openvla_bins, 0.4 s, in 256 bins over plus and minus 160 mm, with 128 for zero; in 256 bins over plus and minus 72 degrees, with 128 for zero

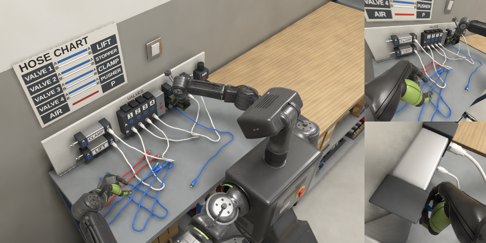R -46 -66 1645, -50 64 59, 66 -16 73, 2, tips 16 34 106, 18 58 108, 6 45 63, -10 43 55, -22 42 51. L -194 232 1152, 63 30 72, 45 61 -65, 14, tips 15 -27 125, 15 -68 125, 6 -44 75, -10 -40 66, -21 -39 59. Base. Camera 1147, -4 -71 -70

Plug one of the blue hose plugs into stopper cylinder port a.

126 128 130 128 128 128 0 128 128 128 128 128 128 128 128 128 128 128 128 128 128 128 128 128 127 128 128 128 36 128 128 128 128 128 128 128 128 128 128 128 128 128 128 128 128 128 128
